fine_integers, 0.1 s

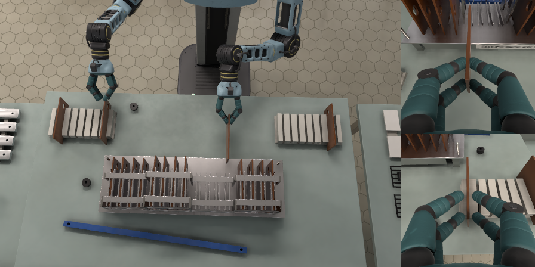R 477 -416 114, 82 0 -57, 0 -100 0, 11, tips 19 -13 131, 19 13 131, -19 14 131, -19 -13 131. L 553 37 119, 82 3 -57, 2 -100 -2, 0, tips 19 7 130, 19 -8 131, -19 -7 131, -19 7 130. Base. Camera 973 -41 1243, -31 -2 -95, -3 100 -1
47680,-41599,11432,27845,-31,14501,1053,1891,-1326,13111,1857,1348,13093,-1857,1367,13114,-1857,-1332,13124,55260,3742,11925,-27634,-94,-14379,0,1873,663,13011,1857,-761,13079,-1857,-698,13065,-1857,734,13006,0,0,0

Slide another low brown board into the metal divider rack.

48000,-41757,8858,27703,20,14428,1060,1887,-1345,13118,1857,1373,13147,-1857,1350,13149,-1857,-1427,13167,57856,3283,11194,-27492,-115,-14275,60,1870,-1687,11562,1857,2931,10182,-1857,2899,10268,-1857,-2660,10510,-2,-9,-2
